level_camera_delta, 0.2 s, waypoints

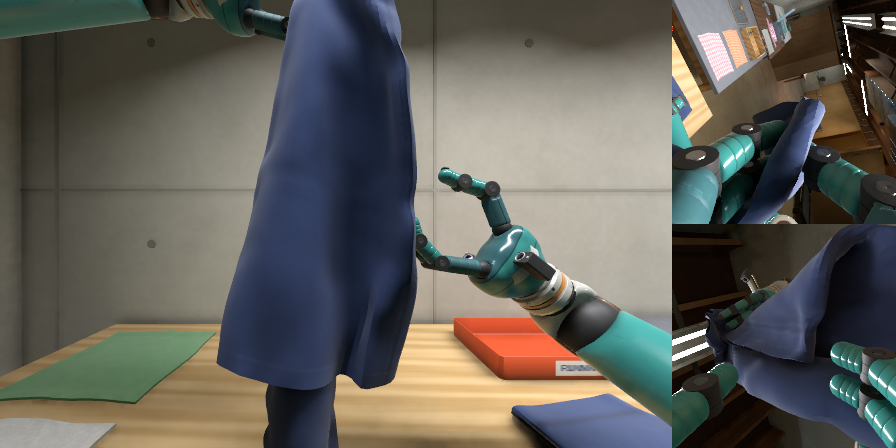R 116 -25 305, -78 -63 2, -62 77 -12, 59, tips 0 -39 146, 12 38 147, -12 38 147. L -13 -269 303, 98 17 -9, 13 -93 -35, 0, tips 0 11 146, 12 -5 147, -12 -4 147. Base. Head 0 0. Camera 315, 0 0 100, 100 0 0

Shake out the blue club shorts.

R492500501509504505501t500500500i500500500m500500500 L500500500500500500500t500468480i500526485m500524486 B500500500 E500501
